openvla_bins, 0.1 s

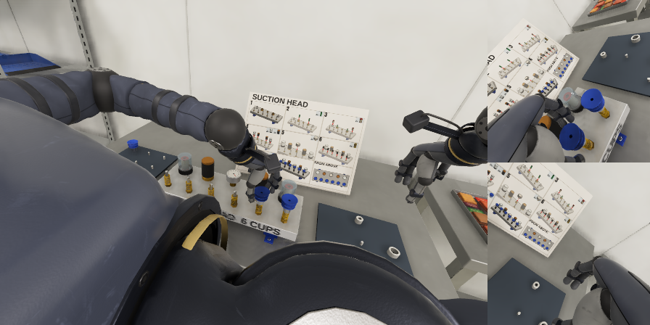R 359 54 482, -8 83 55, 32 -50 80, 52, tips 15 13 124, 24 80 126, 6 80 126, -10 40 66, -21 39 60. L 44 75 550, -6 83 56, -75 33 -57, 49, tips 15 -15 124, 24 -79 126, 6 -79 126, -10 -40 61, -22 -40 55. Base. Camera 489, 8 -83 -55

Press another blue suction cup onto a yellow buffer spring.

128 128 128 128 128 128 138 128 128 128 128 128 128 128 128 128 128 128 128 128 128 128 128 128 128 128 128 128 130 128 128 128 128 128 128 128 128 128 128 128 129 128 128 128 128 128 128
